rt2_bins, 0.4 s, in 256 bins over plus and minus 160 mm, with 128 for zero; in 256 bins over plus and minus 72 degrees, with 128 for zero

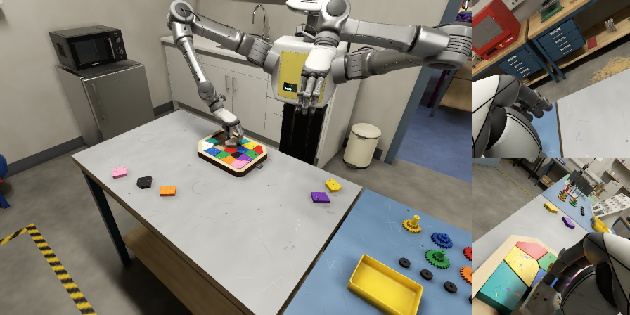R 412 -212 913, 7 16 -98, 28 94 18, 42, tips 14 21 134, 26 79 135, 7 80 135, -11 47 60. L 616 118 1240, 0 0 -100, -100 0 0, 104, tips 9 10 133, 25 -112 135, 7 -113 135, -11 -113 131. Base. Camera 1339 233 1543, -74 -34 -58, -42 91 0

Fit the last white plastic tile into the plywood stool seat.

0 127 126 124 131 124 126 187 128 128 128 128 128 128 128 128 128 128 128 128 128 128 128 128 128 128 0 128 128 128 128 128 128 128 128 128 128 128 128 128 128 128
